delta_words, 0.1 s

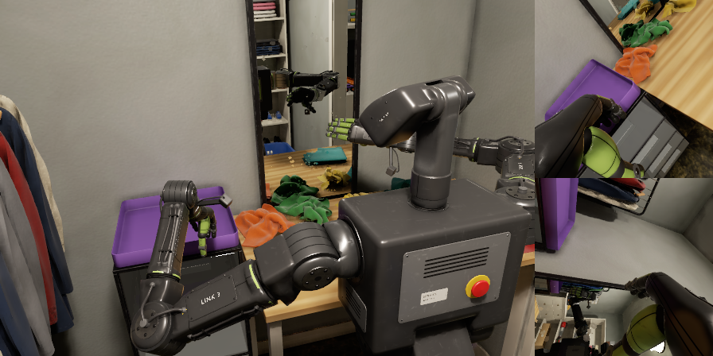R 233 434 1326, -42 22 88, -87 -37 -32, 96, tips 15 -12 123, 21 106 124, 4 106 125, -13 107 122, -28 104 102. L -198 586 943, 0 100 0, -11 0 -99, 74, tips 15 -2 125, 21 -91 125, 4 -91 125, -12 -92 122, -27 -94 107. Base. Camera 1580, -2 40 92, 100 6 0

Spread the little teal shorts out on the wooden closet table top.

R right 58 down 55 away 34 tipnear 22 cw 13 tipleft 8t500500500i500500500m500500500r500500500l500500500 L right 0 tipaway 0 open 1t500500500i500500500m500500500r500500500l500500500 B500500500
